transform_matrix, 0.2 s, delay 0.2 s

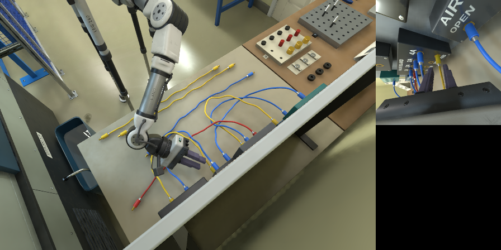R 945 -130 104, 69 56 -45, 2 -64 -77, 24. Base. Camera 1066 -259 769, -35 24 -90, 58 82 -1
matrix: 0.719 0.023 0.695 0.945 -0.521 -0.643 0.561 -0.130 0.460 -0.765 -0.451 0.104; gripper: 0.024
base: 0.000 0.000 0.000

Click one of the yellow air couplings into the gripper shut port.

matrix: 0.740 0.044 0.671 0.930 -0.485 -0.656 0.578 -0.162 0.466 -0.754 -0.464 0.143
